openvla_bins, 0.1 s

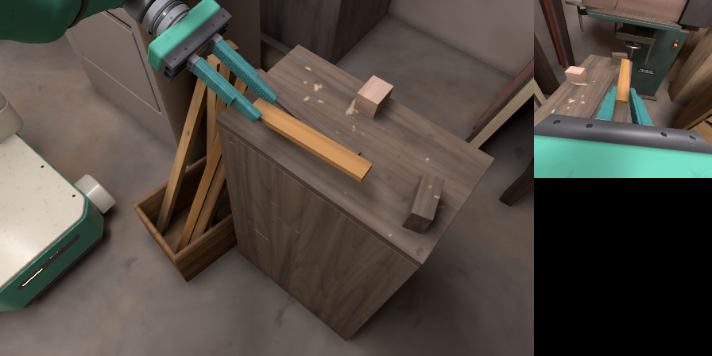R -10 -109 637, 74 67 9, -60 70 -39, 29. Camera 1248, 0 -50 -87

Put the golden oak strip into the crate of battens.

119 135 132 141 132 136 37
